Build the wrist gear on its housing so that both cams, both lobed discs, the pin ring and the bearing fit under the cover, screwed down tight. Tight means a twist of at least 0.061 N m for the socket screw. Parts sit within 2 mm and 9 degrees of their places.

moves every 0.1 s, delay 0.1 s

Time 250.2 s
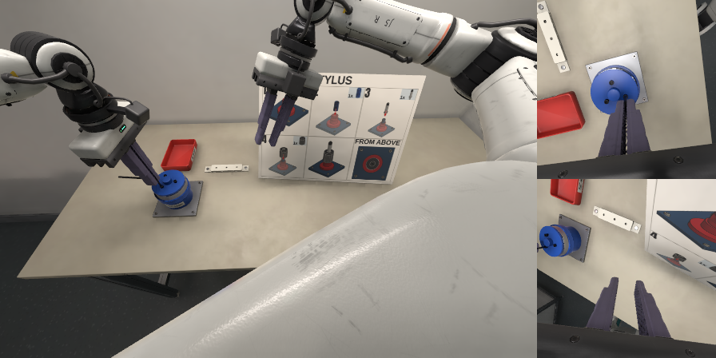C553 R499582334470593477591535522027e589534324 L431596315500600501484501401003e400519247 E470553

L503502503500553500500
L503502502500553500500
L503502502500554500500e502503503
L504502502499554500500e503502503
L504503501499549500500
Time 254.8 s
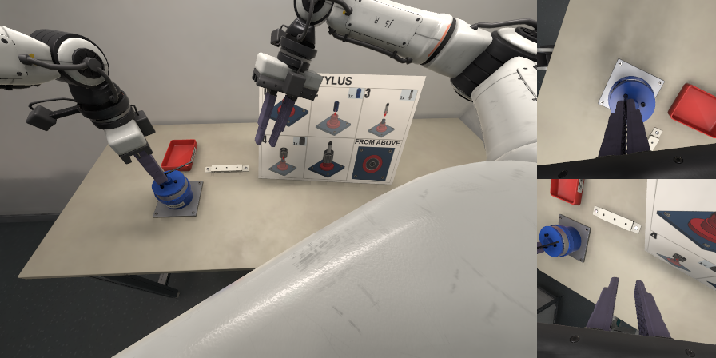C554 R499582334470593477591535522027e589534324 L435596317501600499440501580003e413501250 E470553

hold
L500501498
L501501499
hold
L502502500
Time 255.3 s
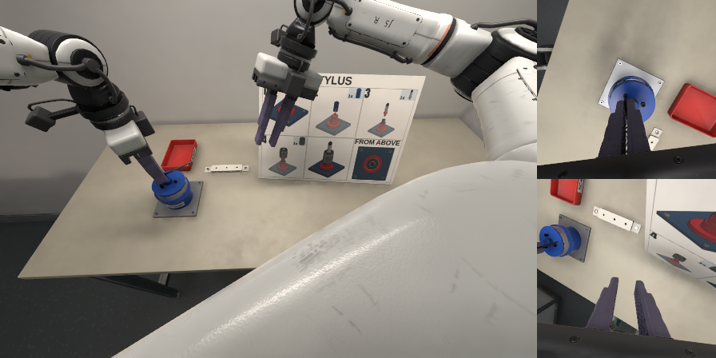C554 R499582334470593477591535522027e589534324 L435596316501600500440501580003e413501249 E470553

L501502500
L500503500500502500500
L500502500500504500500
L499502500500508500500
L500502498500525500500
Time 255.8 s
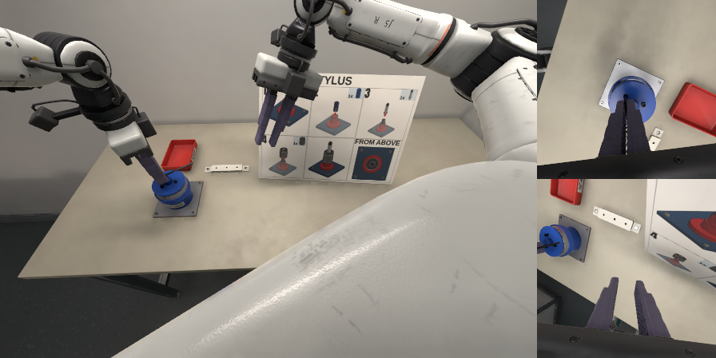C553 R499582334470593477591535522027e589534324 L435597317500600499442501582003e413501250 E470553

L501503496500543500500
L501503495500552500500
L501503495499554500500
L500503496499554500500
L499503496499554499500
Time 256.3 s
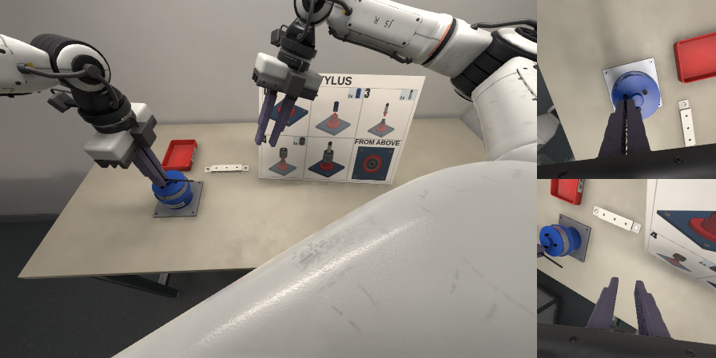C553 R499582334470593477591535522027e589534324 L436597315499600500514501599003e409505249 E470553

L498503497499554499500
L497503498500553499500
L496503498500553499500
L495503498500554499500e493508497
L495503499500554500500
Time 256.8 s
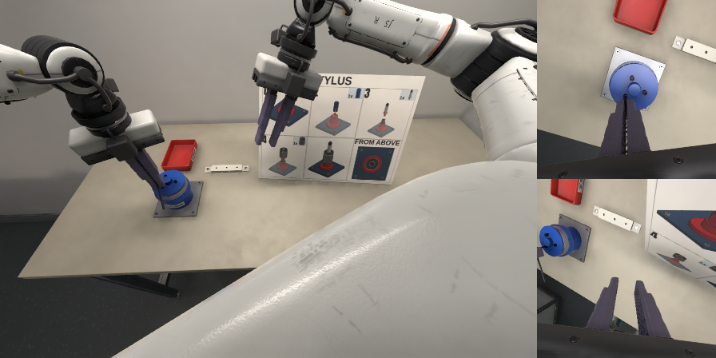C553 R499582334470593477591535522027e589534324 L435597313499600500591501541003e403510247 E470553

L496503499500554500500
L496503501499554500500
L496503502499554500500
L496503503500554500500
L497503504500554500500e498507501
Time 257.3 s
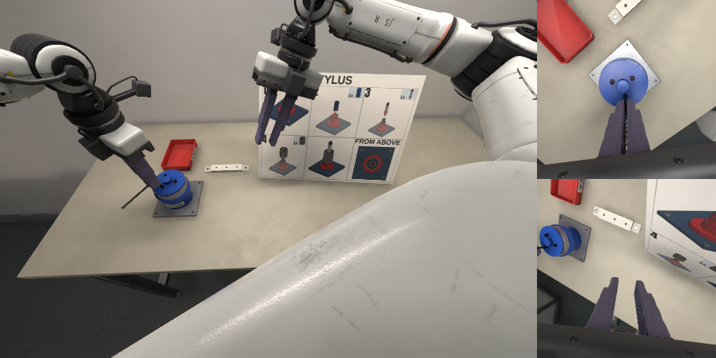C553 R499581334470593477591535522027e589534324 L432596312499600500582501443003e400515246 E470553

L498503504499554500500e500506503
L498503505500554500500e501507503
L499503505500554500500
L500503505500554500500
L501503504500554501500
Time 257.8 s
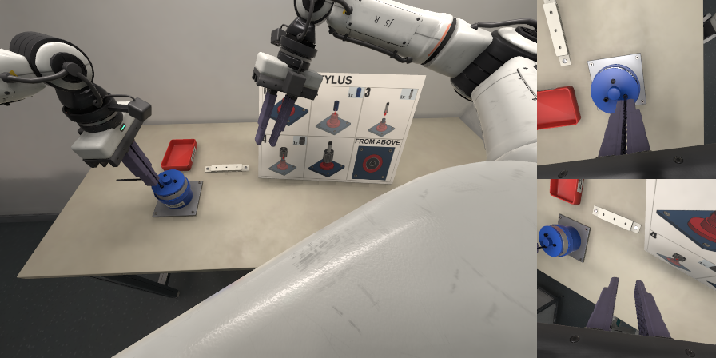C553 R499581334470593477591535522027e589534324 L430596315500600501495501400003e400518247 E470553

L502503504500554501500
L503503503500554500500
L503503502500554500500
L504503501500553500500e502503503
L504503500499550500500
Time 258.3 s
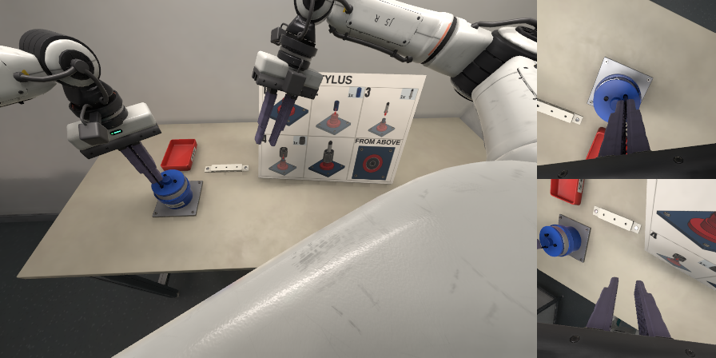C553 R499581334470593477591535522027e589534324 L432596317501600501412501452003e401522249 E470553

L502503500499532500500
hold
L500502499
hold
hold
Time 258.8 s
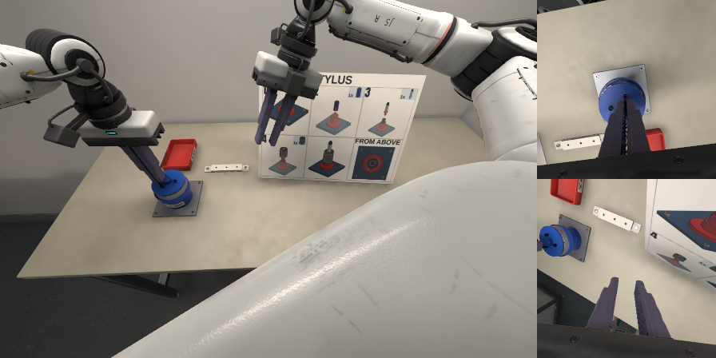C553 R499581334470593477591535522027e589534324 L433596317501600500400501498003e401522249 E470553

L499499499500498500500
L499496499500491500500
L498494499500473500500
L497495499499456500500
L496498498500449500500
L496500497500447500500
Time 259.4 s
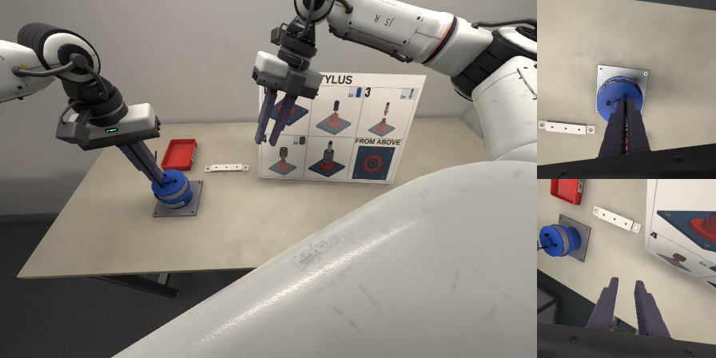C553 R499581334470593477591535522027e589534324 L432595317501600501405501469003e401521249 E470553

L497500496500447500500e498492497
L498500496500447500500e499490497
L499500496501447500500
L500500496500447500500
L501499496500447500500
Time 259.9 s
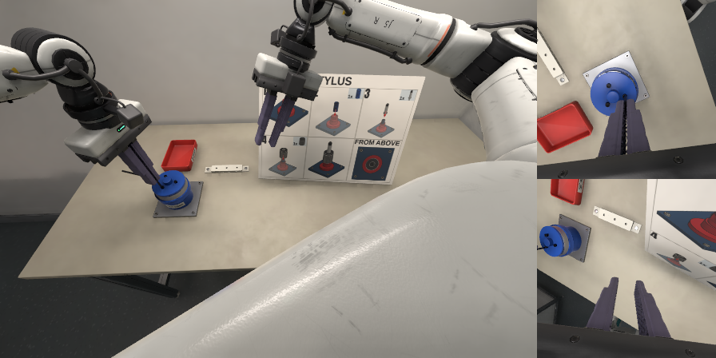C553 R499582334470593477591535522027e589534324 L431595314500600501485501401003e400518247 E470553

L501500496500446500500
L501500497500446500500e501491498
L502500497500447500500e503490498
L504500497501447500500e503491499
L504500498501447500500e503492499
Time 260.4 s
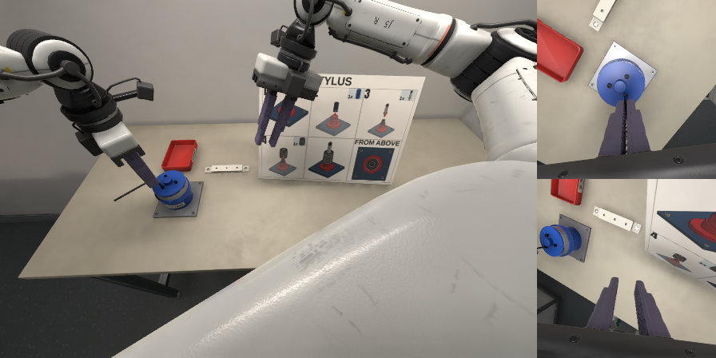C553 R499582334470593477591535522027e589534324 L432595313499600500576501436003e401514246 E470553

L504500499500447500500e505491501
L504501500500447500500e506491502
L504500501500447500500e507491502
L504500501500447500500
L504499502500446500500
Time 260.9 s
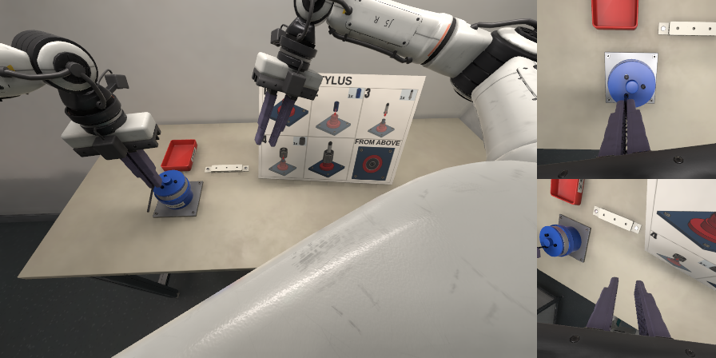C553 R499582334470593477591535522027e589534324 L434595312499600500595501531003e403509246 E470553

L503499503500446500500
L503499504500447500500
L502499504500447500500
L500499504500447500500e511489503
L500501504500447500500
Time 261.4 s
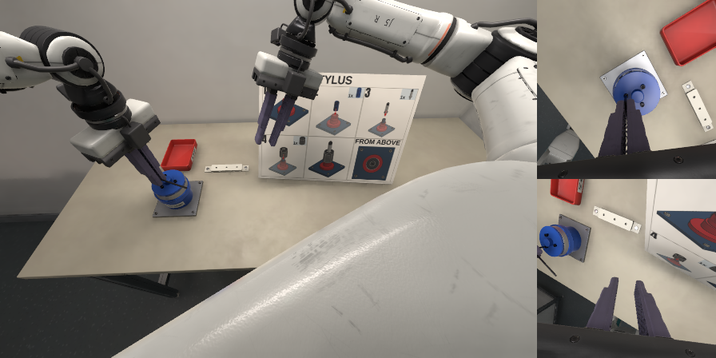C553 R499581334470593477591535522027e589534324 L436594314500600499523501597003e408504248 E470553

L499500505500447500500
L498500505500451500500
L498500503500469500500
hold
hold
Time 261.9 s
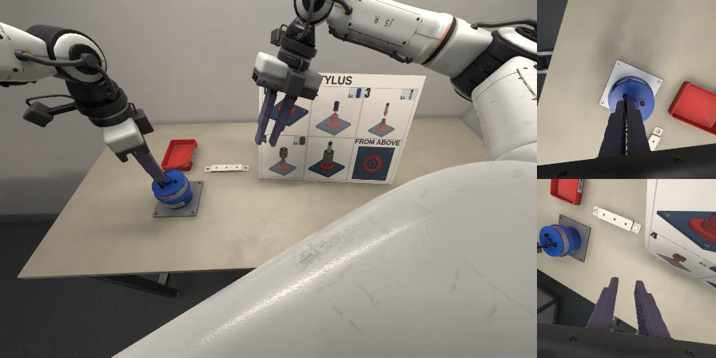C553 R499582334470593477591535522027e589534324 L435595317501600499441501580003e413501250 E470553

hold
L500502500
L501505499
hold
L501503499
